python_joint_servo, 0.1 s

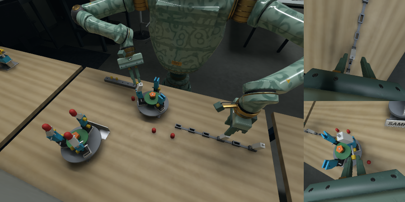R joints 75 61 -86 140 -149 70 -142, 393 -137 147, 42 41 -81, 51 -85 -17, 12. L joints 93 54 -100 99 114 -93 -15, 478 294 108, 0 -1 -100, -100 -2 0, 40. Torso joints 364. Base. Camera 825 109 615, -58 -23 -79, -35 94 -2
right.servo_j([1.313, 1.059, -1.508, 2.437, -2.605, 1.222, -2.477])
right.gripper.move(0.012)
left.servo_j([1.623, 0.942, -1.751, 1.734, 1.997, -1.621, -0.267])
left.gripper.move(0.040)
torso.move(0.364)
base.move(0.000, 0.000, 0.000)

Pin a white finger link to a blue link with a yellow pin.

right.servo_j([1.312, 1.060, -1.508, 2.436, -2.603, 1.223, -2.478])
right.gripper.move(0.000)
left.servo_j([1.560, 0.951, -1.747, 1.695, 1.933, -1.564, -0.327])
